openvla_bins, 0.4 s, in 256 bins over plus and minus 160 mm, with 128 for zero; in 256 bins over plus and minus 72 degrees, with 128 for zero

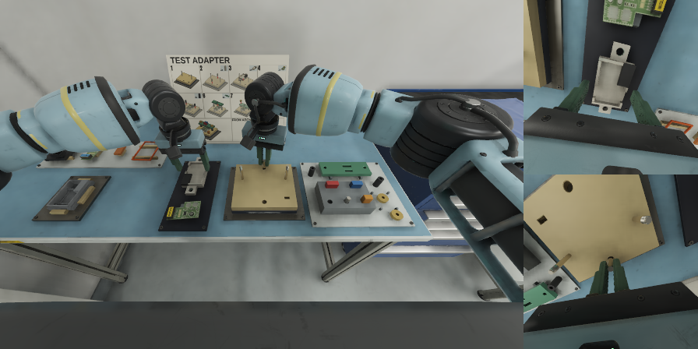R 7 -42 540, 0 65 76, -97 -19 16, 11. L -211 -24 536, 0 64 77, -100 0 0, 75. Base. Head 0 50. Camera 1308, 0 -64 -77

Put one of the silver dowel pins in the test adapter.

128 136 136 128 128 128 1 128 128 128 128 128 128 174 128 128 128 128 128
